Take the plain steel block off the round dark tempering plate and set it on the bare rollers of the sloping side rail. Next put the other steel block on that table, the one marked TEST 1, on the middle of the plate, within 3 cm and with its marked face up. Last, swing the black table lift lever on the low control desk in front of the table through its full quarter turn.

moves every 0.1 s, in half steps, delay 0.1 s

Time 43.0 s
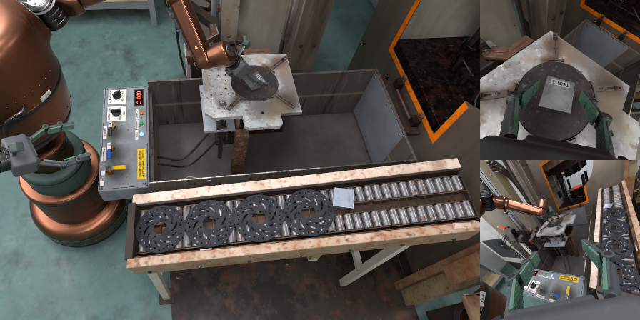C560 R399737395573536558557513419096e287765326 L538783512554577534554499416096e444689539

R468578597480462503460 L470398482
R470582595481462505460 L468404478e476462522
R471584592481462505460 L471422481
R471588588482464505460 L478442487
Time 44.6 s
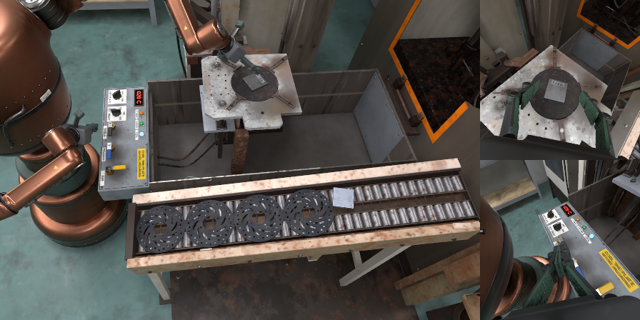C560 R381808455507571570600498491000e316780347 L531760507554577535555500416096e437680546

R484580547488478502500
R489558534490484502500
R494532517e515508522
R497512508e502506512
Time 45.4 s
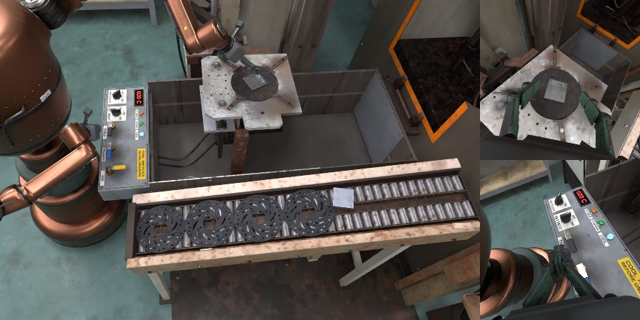C560 R378822463497577564600500505000e323783356 L531760507554577535555500416096e437679546

R500524506
R501548513
R502568516
R508570516
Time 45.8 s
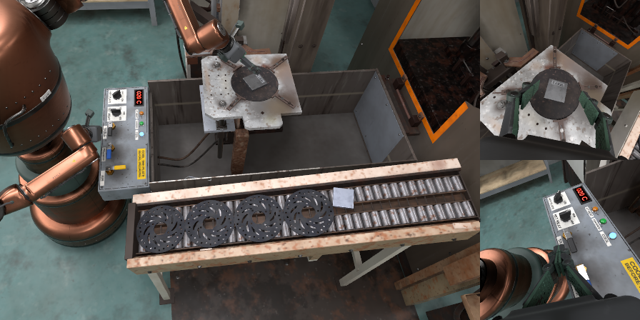C560 R378830465497577564600500505000e322785358 L531760507554577535555500416096e437680546

R522552507
R537530497
R547510493
R551504500
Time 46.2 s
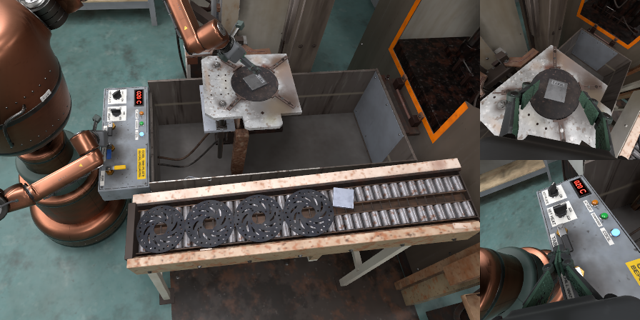C560 R383837466496576565600500506000e324786362 L531760507554577535555500416096e437679546

R554500512
R549500522 L500500500
R542500533e535498540
R537500542e532500544
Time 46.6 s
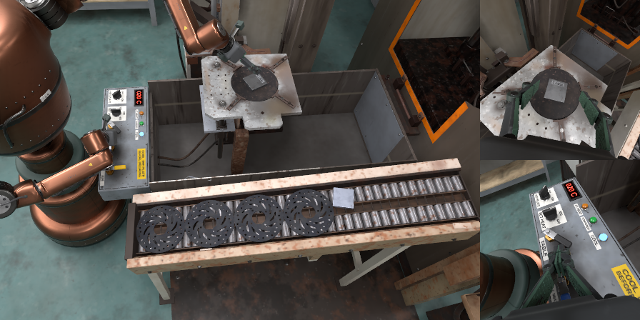C560 R392837469496576564600500506000e331785367 L531760507554577535555500416096e437679546

R532500546e530500546
R531500548
R532500546
R532502539
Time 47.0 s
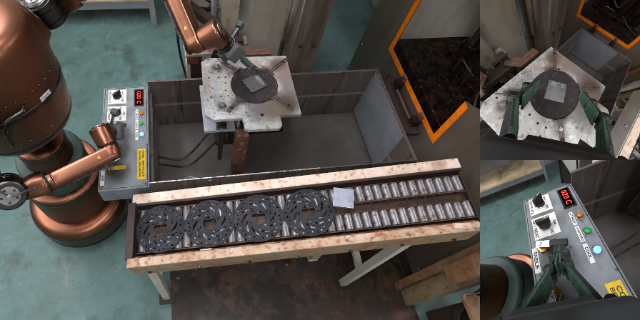C560 R397837477496576564600500506000e336785375 L531760507554577535555500416096e437679546

R524502525
hold
hold
R501504508
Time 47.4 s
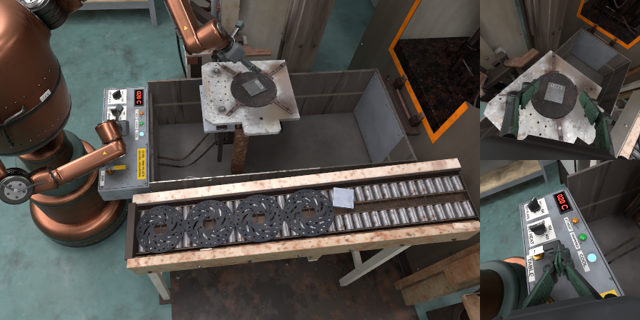C560 R400836479496577564600500506000e339784378 L531760507554577535555500416096e437679546

hold
hold
hold
R501490491500500500540
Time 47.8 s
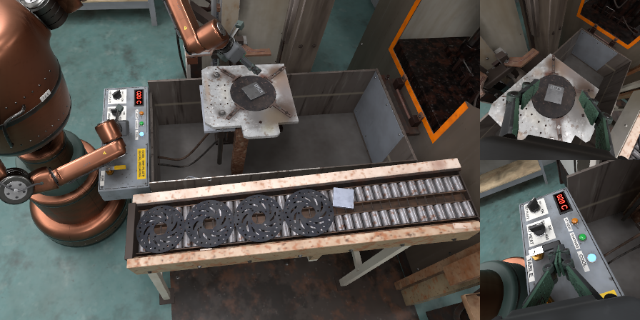C560 R400836479497577564600500505000e339784378 L531760507554577535555500416096e437679546

R504470477500500500540
R505438468500500500540
R502412471500500500540
R501402474500500500540e517472466
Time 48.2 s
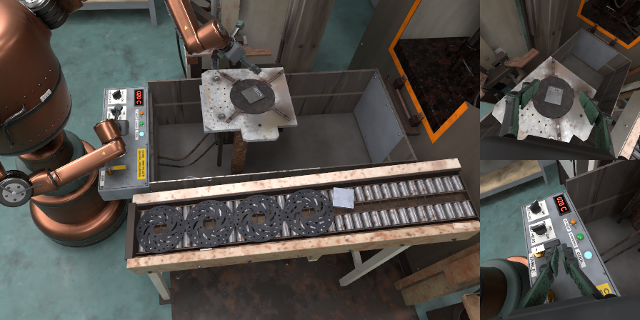C560 R401827475497577564600500505018e340781372 L531760507554577535555500416096e437679546

R500404478e517474470
R501422480
R501442485
R498468490
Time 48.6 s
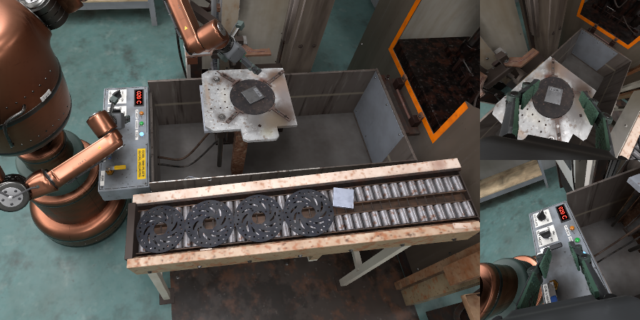C560 R402812471497577564600500505050e343776368 L531760507554577535555500416096e437679546

hold
hold
R500500500
hold
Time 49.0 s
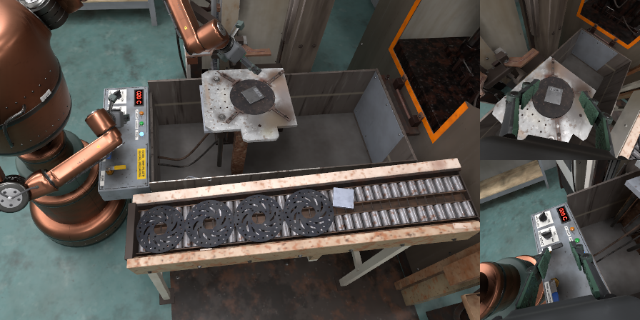C560 R401811471497577564600500505050e344776367 L531760507554577535555500416096e437679546

hold
hold
hold
hold
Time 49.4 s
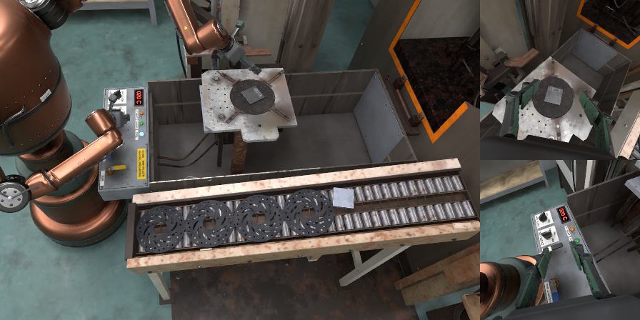C560 R401811471497577564600500505050e344776367 L531760507554577535555500416096e437679546

hold
hold
hold
hold
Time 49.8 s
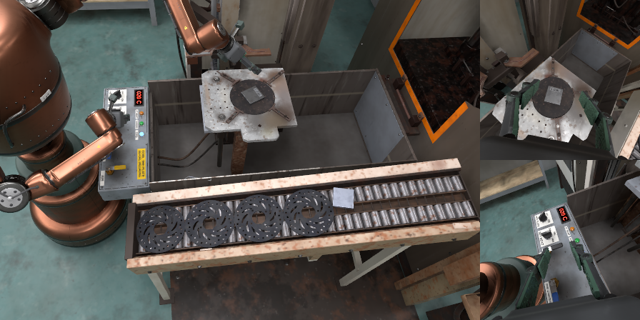C560 R401811471497577564600500505050e344776367 L531760507554577535555500416096e437679546

done
